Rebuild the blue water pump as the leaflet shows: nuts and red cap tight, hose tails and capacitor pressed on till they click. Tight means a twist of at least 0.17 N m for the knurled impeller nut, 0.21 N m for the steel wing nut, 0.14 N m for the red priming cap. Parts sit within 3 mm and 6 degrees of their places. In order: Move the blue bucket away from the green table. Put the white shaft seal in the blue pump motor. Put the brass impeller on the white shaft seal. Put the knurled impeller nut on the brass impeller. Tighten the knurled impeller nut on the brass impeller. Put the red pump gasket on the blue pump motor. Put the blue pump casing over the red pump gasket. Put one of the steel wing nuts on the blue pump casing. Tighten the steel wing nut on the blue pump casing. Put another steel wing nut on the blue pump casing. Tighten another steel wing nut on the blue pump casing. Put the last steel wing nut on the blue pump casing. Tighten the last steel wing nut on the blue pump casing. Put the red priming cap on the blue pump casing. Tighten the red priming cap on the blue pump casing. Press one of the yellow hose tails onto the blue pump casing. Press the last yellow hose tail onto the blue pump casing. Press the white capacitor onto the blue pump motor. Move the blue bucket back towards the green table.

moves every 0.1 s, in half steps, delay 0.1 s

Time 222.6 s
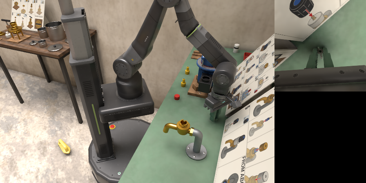C538 R577670417500600500413500450014e528545462

R508420528500496500500
R518408553500488500500
R526404574500476500500
R526406585499470502500
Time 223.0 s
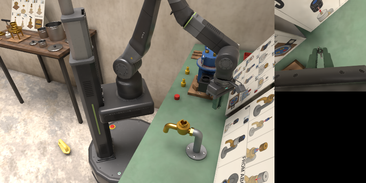C538 R580653425500600499417500444014e518539472

R526408585502468501500
R529408584502466501500
R529408584502466501500
R531410584502468501500
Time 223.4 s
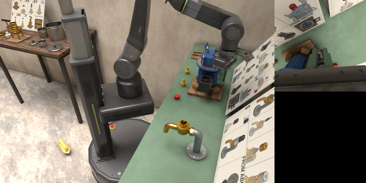C538 R586633443500600499433499426014e510535481

R531412582502468501500
R530420580500470500500
R526434574500474500500
R521466562502482501500
